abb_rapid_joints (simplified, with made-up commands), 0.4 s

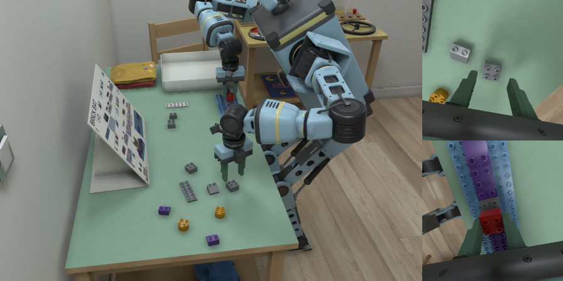R joints 135 14 -109 130 90 -70 23, 311 -28 71, 0 1 -100, 100 0 0, 31. L joints 141 91 -118 119 -94 82 -40, 380 467 59, 0 -1 -100, -93 -37 0, 49. Torso joints 345. Base. Camera 559 1457 893, -9 -81 -57, -99 12 -1
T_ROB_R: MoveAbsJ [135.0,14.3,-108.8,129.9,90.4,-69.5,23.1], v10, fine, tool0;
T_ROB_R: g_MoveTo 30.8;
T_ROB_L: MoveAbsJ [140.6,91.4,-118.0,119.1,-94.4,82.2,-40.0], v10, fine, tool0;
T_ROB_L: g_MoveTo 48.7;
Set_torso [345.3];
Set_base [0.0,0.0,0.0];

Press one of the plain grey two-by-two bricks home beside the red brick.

T_ROB_R: g_MoveTo 0.1;
T_ROB_L: MoveAbsJ [139.9,91.0,-118.3,118.8,-95.1,81.4,-39.5], v20, fine, tool0;
Set_base [0.0,0.1,0.0];
